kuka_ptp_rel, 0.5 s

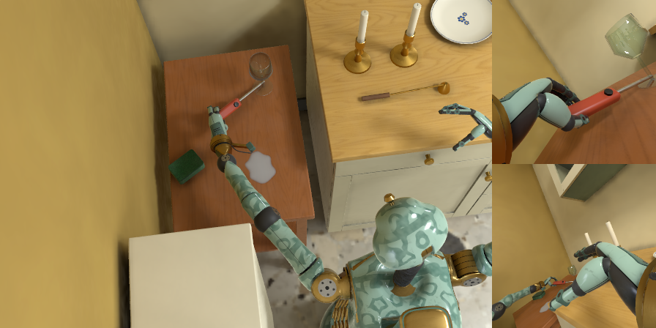R joints 167 48 6 84 50 -65 -31, 402 -180 1013, -14 97 -17, 91 20 37, 81, tips 13 -10 103, 18 89 104, 3 90 105. L joints 112 36 13 32 59 -14 -75, 635 427 812, 66 -2 -75, -72 -30 -63, 24, tips 15 -19 104, 18 -56 105, 3 -55 104. Torso joints 416. Camera -262 292 2499, 40 4 -92, -10 -99 -8

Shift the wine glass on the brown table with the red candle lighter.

L: PTP_REL {A1 2.19, A2 3.95, A3 1.35, A4 2.80, A5 -1.48, A6 -6.92, A7 -4.18}
L: GRIP(9.3)
L: SET_thumb({thumb_x -1.1, thumb_y 0.0, thumb_z -0.9})
L: SET_index({index_x -0.3, index_y 0.7, index_z -0.9})
L: SET_middle({middle_x -0.3, middle_y 0.0, middle_z 1.0})
